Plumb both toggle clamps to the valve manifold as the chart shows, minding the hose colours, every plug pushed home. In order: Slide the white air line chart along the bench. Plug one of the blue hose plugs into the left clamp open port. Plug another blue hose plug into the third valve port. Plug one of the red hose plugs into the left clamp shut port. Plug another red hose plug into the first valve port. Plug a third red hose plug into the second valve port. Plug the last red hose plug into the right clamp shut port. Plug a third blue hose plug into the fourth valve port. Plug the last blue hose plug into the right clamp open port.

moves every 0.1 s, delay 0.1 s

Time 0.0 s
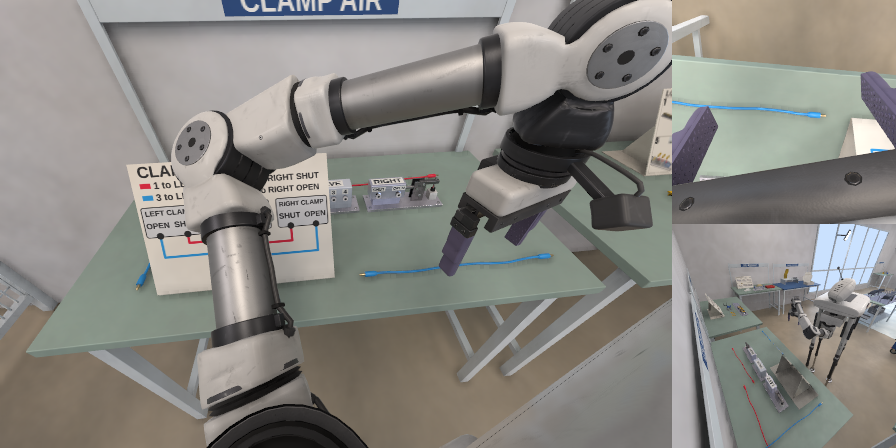C543 R550566308500600500409500458110e467539323 E475543

hold
R500497500
R500491500e500491500
R500483500e500483500
R500477500e500478500
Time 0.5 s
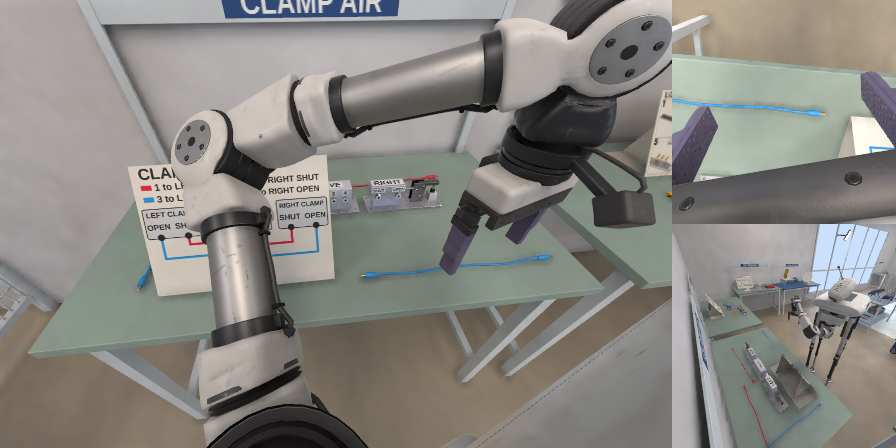C543 R550566308500600500409500458110e467539323 E475543

R500475500e501477499
R500477500e501478499
R500480500e500480500
R500481500e500480500
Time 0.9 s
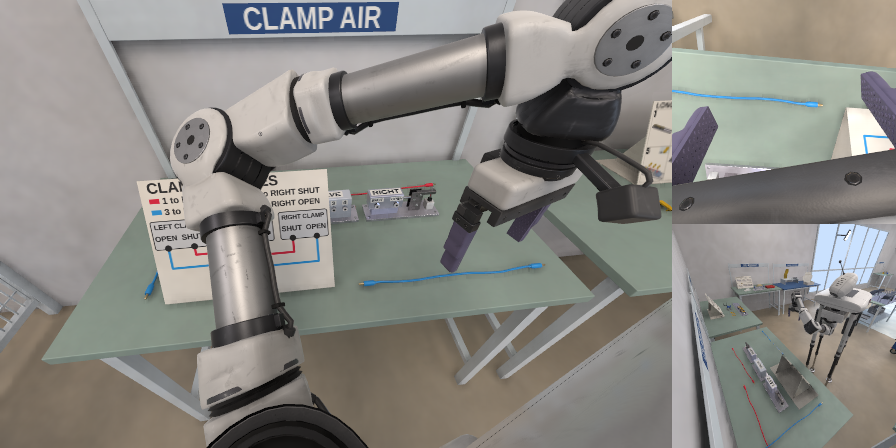C543 R550564308500600500409500458110e467538323 E475543

R500482500e500481501
R500487500e499484501
hold
R500500500
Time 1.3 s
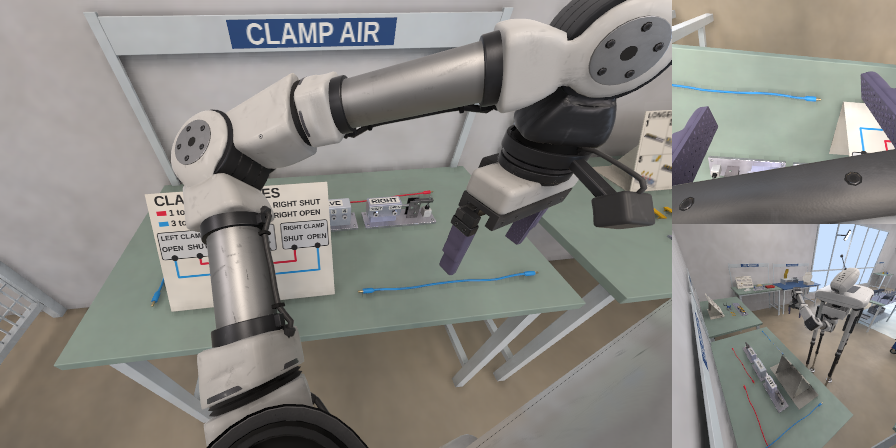C543 R550566308500600500409500458110e467539323 E475543

hold
hold
hold
hold
R501500499499500500500
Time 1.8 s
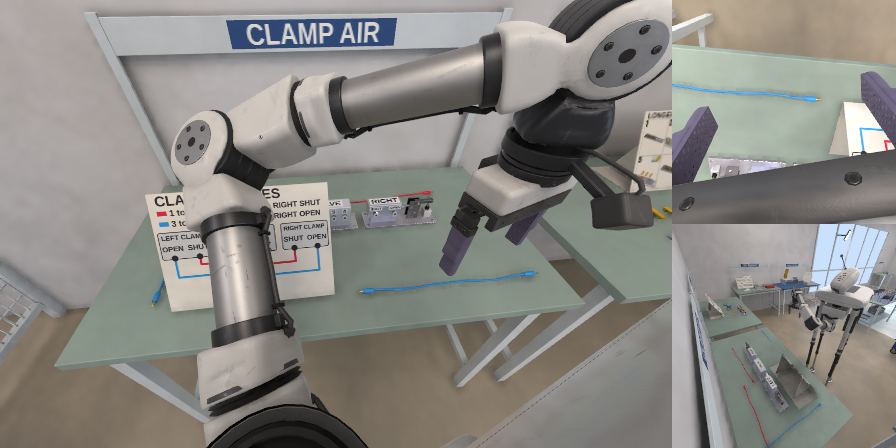C543 R550566308500600500409500458110e467539323 E475543

R502501496497499499500
R504502492495497498500e498500500
R507503488492496497500e496499499
R509503484490495496500e496500499
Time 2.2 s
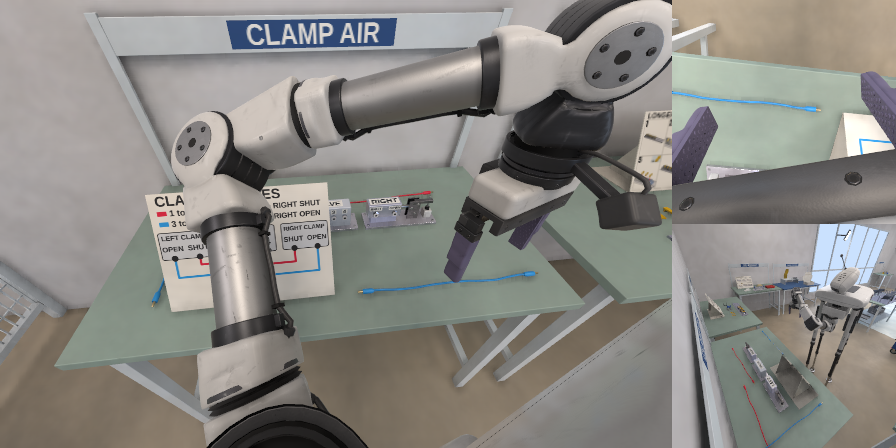C543 R552567304503600492411499455110e466539323 E475543

R511503480487493495500e495502499
R513501477484491494500e495502499
R515499475481489494500e494502499
R517495472478486494500e494502499
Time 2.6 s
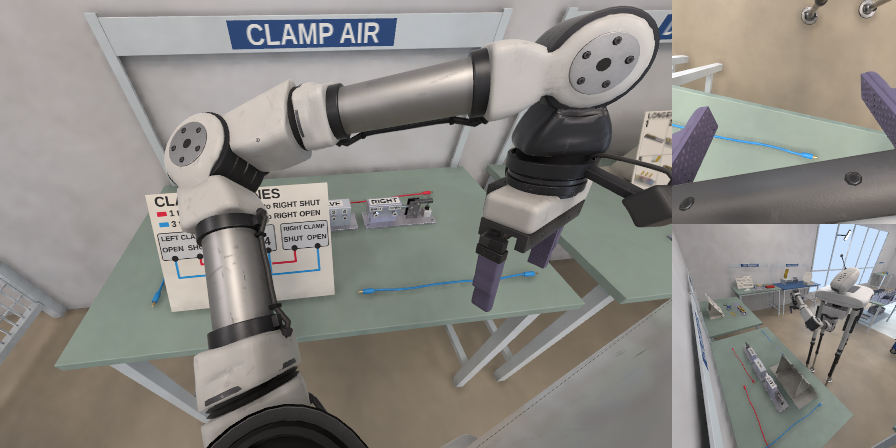C543 R557568295513595471417494444110e464540323 E475543

R520491471476484495500e493503499
R523486472473482495500e493503498
R525480474469479496500e492504498
R527473479466476497500e491504498
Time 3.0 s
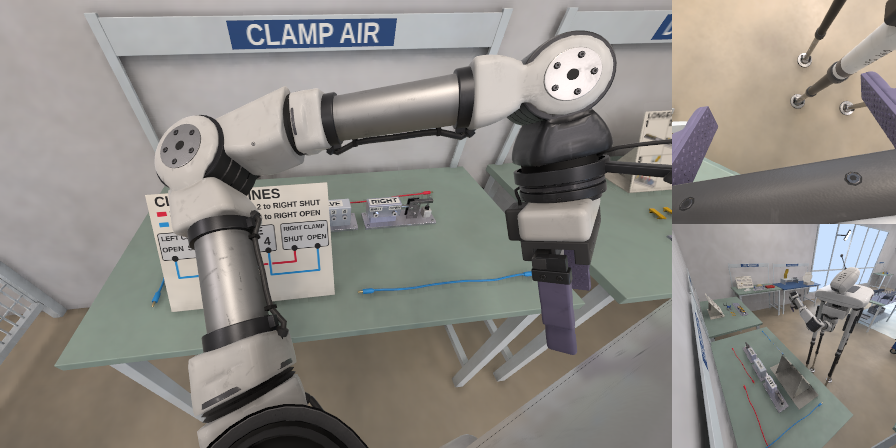C543 R568560281534572439437468429110e462540322 E475543

R530468486464474499500e490504498
R533464496461472500500e490504498
R535461509458470502500e490505497
R534461523455468504500e489505497
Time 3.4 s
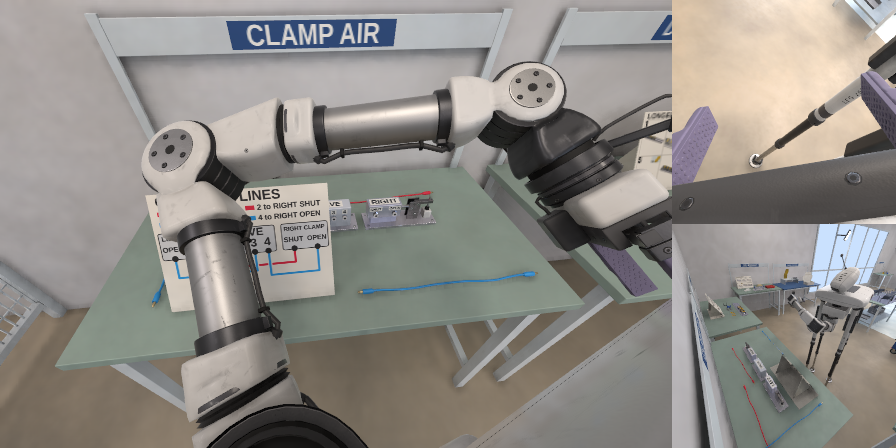C543 R581547280558537428464432436110e458541321 E475543

R533465538453467506500e488505497
R531471552451466508500e488505496
R527481566449465509500e489506496
R521493578448465510500e489505496
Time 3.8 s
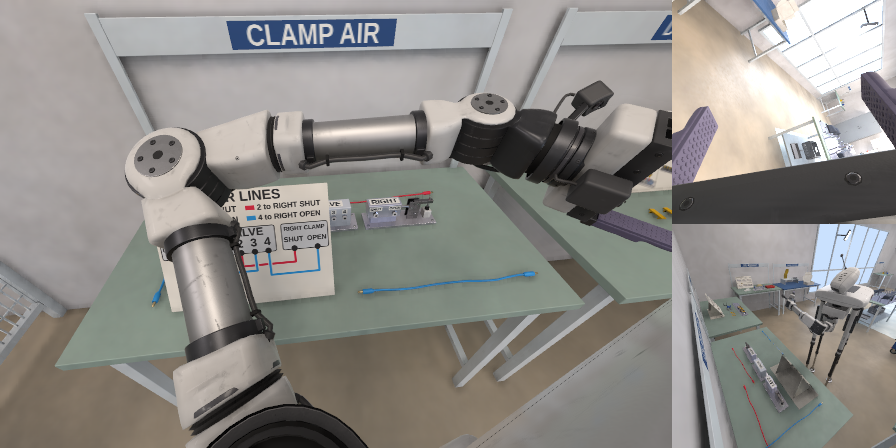C543 R594534301588501453496401491110e453543319 E475543

R513506587448464510500e490505497
R505519591448464510500e492506498
R497531591449465509500
R491540586451465509500e500507503
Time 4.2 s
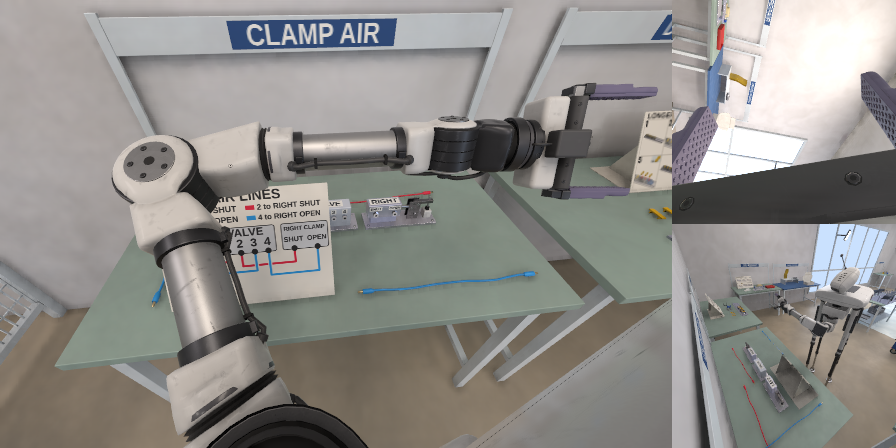C543 R598541339600499506496423563110e450545319 E475543

R487546578454466509500e504507506
R485551567457468510500e509508509
R483551556460470510500e513509511
R483551543463472510500e517509512
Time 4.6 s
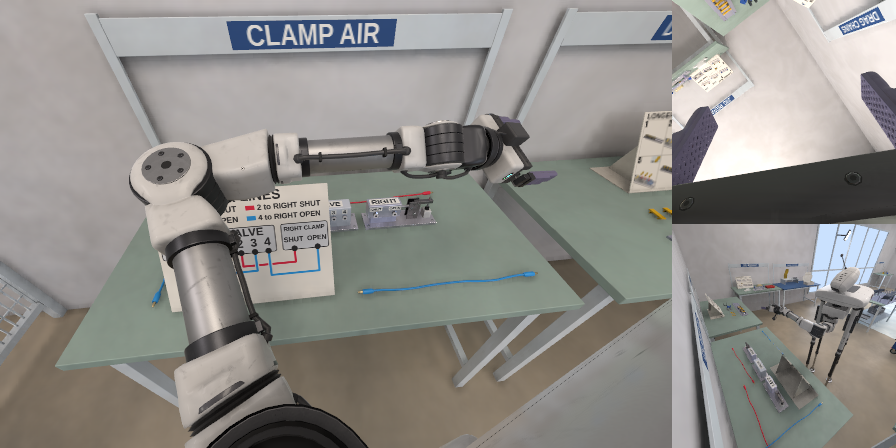C543 R592563369586529542465473590110e454549322 E475543

R484550531465474511500e520508512
R485548520467477512500e523507512
R485544510469479513500e523507512
R484540501471481513500e522508511
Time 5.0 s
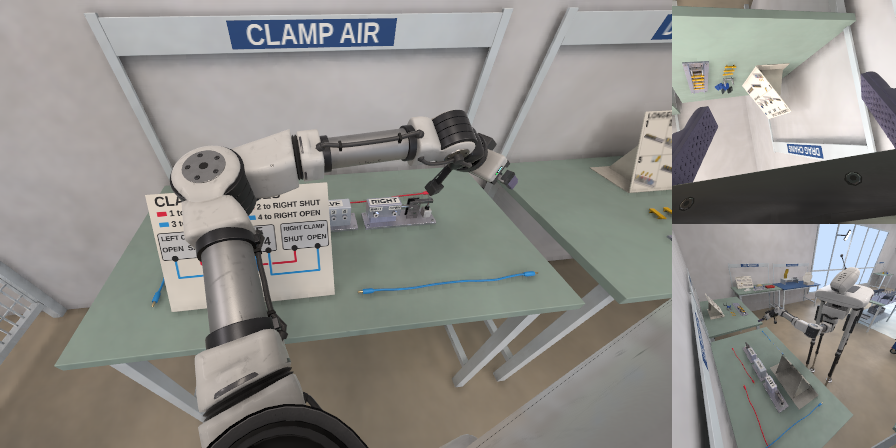C543 R584585379558569543433510574110e462553327 E475543

R482536495474483514500e520508509
R480531492477485514500e518507508
R479526491479486514500e515507506
R477522491481487513500e513507505
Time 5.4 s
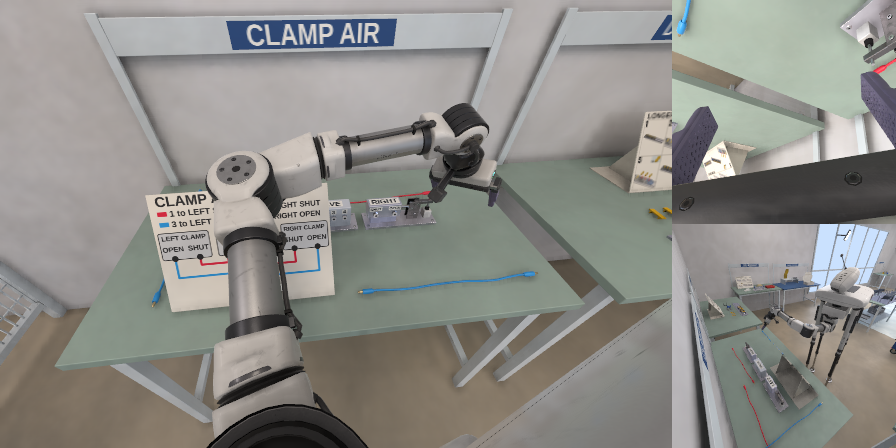C543 R576597376536589528418516555110e470556331 E475543

R476518491484489513500e511508504
R477514492486490512500e509506504
R478511493488491511500e508506504
R480509493490492511500e506505503
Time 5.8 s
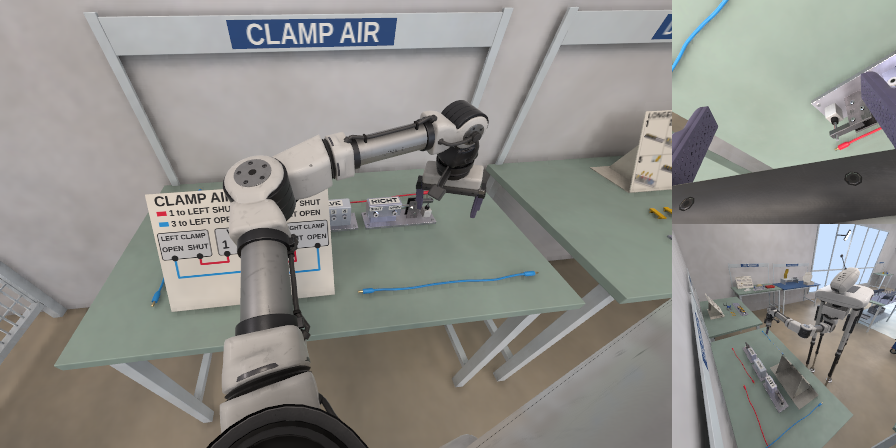C543 R566604372516598512408510538110e473559332 E475543

R482507494492493510500e506505502
R485505495494494508500e504504501
R487503497495495506500e503503501
R491501497496497505500e502502501
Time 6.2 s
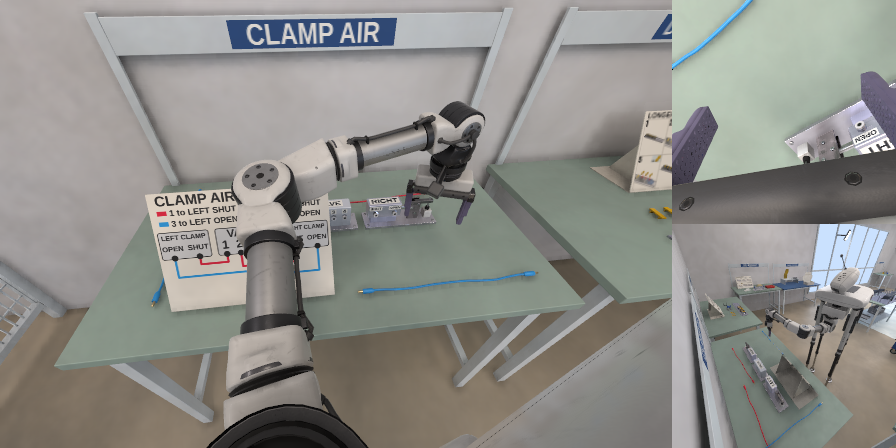C543 R558606370502600502404502528110e475561333 E475543

R494501498498498503500
hold
hold
hold
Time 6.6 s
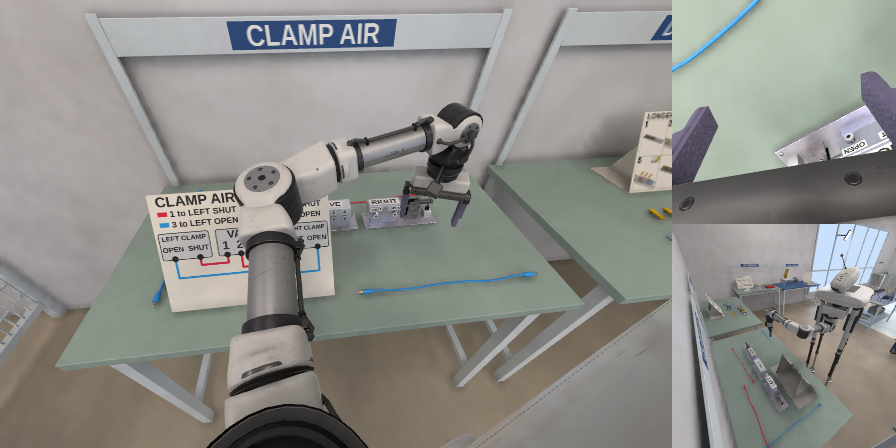C543 R557607370500600501404500526110e475562333 E475543

R497500510501500500460
R493500521502500500460
R490500533504500499460
R487499542506500498500
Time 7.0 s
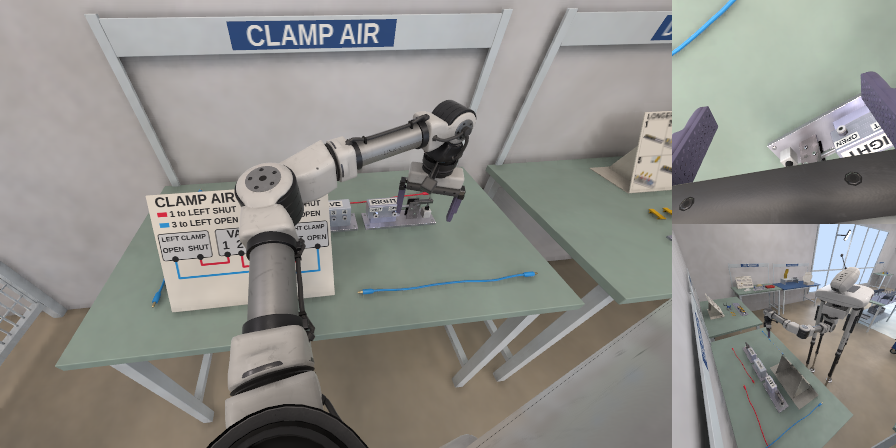C543 R555607378501600504404500526096e476562333 E475543

R485498548506500498460e503498500
R484498551507500499460e507497501
R485498552508500499461e510500502
R485499551507500498500e511502502
